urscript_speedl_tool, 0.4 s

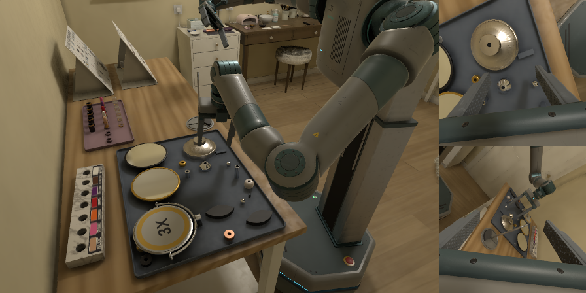R -11 307 1259, 20 33 -92, -57 -72 -39, 128. L -16 531 768, -13 98 16, 98 10 16, 89. Base. Camera 614, 0 58 81, 100 0 0

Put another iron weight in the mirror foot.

speedl(in_tool([0.000, 0.000, 0.000, 0.00, 0.00, 0.00]), a=5) # right
rq_move(0) # right
speedl(in_tool([-0.121, -0.032, -0.024, -0.06, 0.00, -1.84]), a=5) # left
rq_move(77) # left
set_base([0.000, 0.000, 0.000])
